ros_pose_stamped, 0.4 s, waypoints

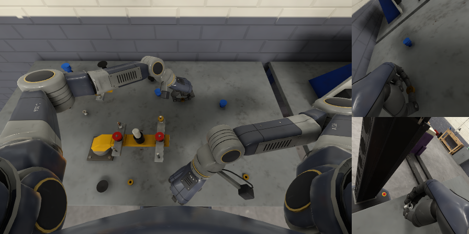R 132 -33 60, 0 0 -100, -64 77 0, 7, tips 15 35 124, 24 59 125, 6 56 125, -10 42 57, -22 42 52. L 520 -33 17, 0 0 -100, -18 98 0, 6, tips 18 -30 107, 18 -59 108, 6 -44 65, -10 -41 57, -22 -41 52. Base. Head 0 60. Camera 100 0 594, 50 0 -87, 0 -100 0
right_pose: {position: {x: 0.1316, y: -0.0325, z: 0.0605}, orientation: {x: 0.342, y: -0.940, z: 0.001, w: 0.001}}
right_gripper: {position: 0.0074}
right_thumb: {thumb_x: 0.0153, thumb_y: 0.0353, thumb_z: 0.1241}
right_index: {index_x: 0.0235, index_y: 0.0593, index_z: 0.1253}
right_middle: {middle_x: 0.0064, middle_y: 0.0561, middle_z: 0.1252}
right_ring: {ring_x: -0.0098, ring_y: 0.0424, ring_z: 0.0571}
right_little: {little_x: -0.0219, little_y: 0.0417, little_z: 0.0515}
left_pose: {position: {x: 0.5203, y: -0.0329, z: 0.0170}, orientation: {x: -0.088, y: 0.996, z: 0.000, w: 0.002}}
left_gripper: {position: 0.0065}
left_thumb: {thumb_x: 0.0178, thumb_y: -0.0301, thumb_z: 0.1067}
left_index: {index_x: 0.0185, index_y: -0.0595, index_z: 0.1083}
left_middle: {middle_x: 0.0064, middle_y: -0.0437, middle_z: 0.0649}
left_ring: {ring_x: -0.0097, ring_y: -0.0409, ring_z: 0.0573}
left_little: {little_x: -0.0215, little_y: -0.0406, little_z: 0.0525}
base: {forward: 0.0000, left: 0.0000, turn_left: 0.000}
head: {pan: 0.000, tilt: 1.048}

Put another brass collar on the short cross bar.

right_pose: {position: {x: 0.1318, y: -0.0324, z: 0.0603}, orientation: {x: 0.341, y: -0.940, z: 0.000, w: 0.001}}
right_gripper: {position: 0.0000}
right_thumb: {thumb_x: 0.0147, thumb_y: 0.0423, thumb_z: 0.1221}
right_index: {index_x: 0.0226, index_y: 0.0556, index_z: 0.1234}
right_middle: {middle_x: 0.0062, middle_y: 0.0523, middle_z: 0.1235}
right_ring: {ring_x: -0.0098, ring_y: 0.0433, ring_z: 0.0562}
right_little: {little_x: -0.0217, little_y: 0.0417, little_z: 0.0514}
left_pose: {position: {x: 0.5201, y: -0.0325, z: 0.0388}, orientation: {x: -0.089, y: 0.996, z: 0.000, w: 0.001}}
left_gripper: {position: 0.0000}
left_thumb: {thumb_x: 0.0178, thumb_y: -0.0322, thumb_z: 0.1049}
left_index: {index_x: 0.0193, index_y: -0.0543, index_z: 0.1061}
left_middle: {middle_x: 0.0064, middle_y: -0.0447, middle_z: 0.0629}
left_ring: {ring_x: -0.0098, ring_y: -0.0411, ring_z: 0.0566}
left_little: {little_x: -0.0215, little_y: -0.0416, little_z: 0.0505}
